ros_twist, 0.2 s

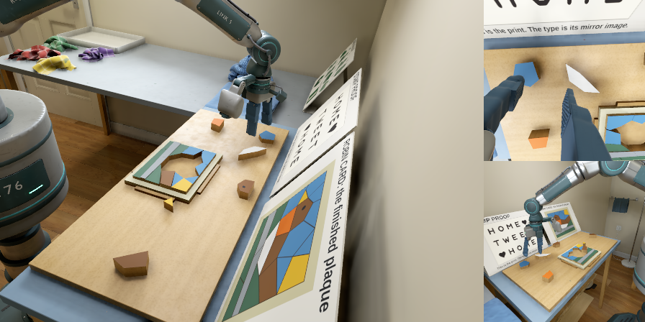R 495 531 86, 0 0 -100, -9 -100 0, 66. Camera 887 -199 554, -41 71 -58, 83 55 9

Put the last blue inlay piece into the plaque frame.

twist: {linear: {x: 0.038, y: 0.099, z: -0.002}, angular: {x: -0.05, y: 0.01, z: 0.85}}
gripper: {position: 0.066}
